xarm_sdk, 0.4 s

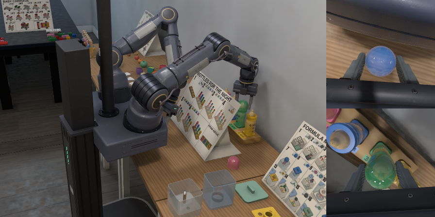R 644 -98 143, 1 0 -100, 59 -81 0, 55. L 212 -16 104, -43 -5 -90, -13 99 0, 56. Base. Camera -496 -1265 954, 44 76 -47, 87 -49 3
right.set_servo_cartesian([644.2, -98.1, 143.4, 179.8, -0.2, 36.4])
right.set_gripper_position(425)
left.set_servo_cartesian([212.0, -16.5, 103.6, 179.9, -25.8, -172.7])
left.set_gripper_position(432)
base.move(0.0, 0.0, 0.0)

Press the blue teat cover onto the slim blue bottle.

right.set_servo_cartesian([643.7, -97.3, 142.0, 180.2, 0.0, 36.3])
right.set_gripper_position(538)
left.set_servo_cartesian([285.5, 0.3, 164.8, 179.9, -25.8, -168.2])
left.set_gripper_position(359)
base.move(-0.1, 0.0, 0.0)
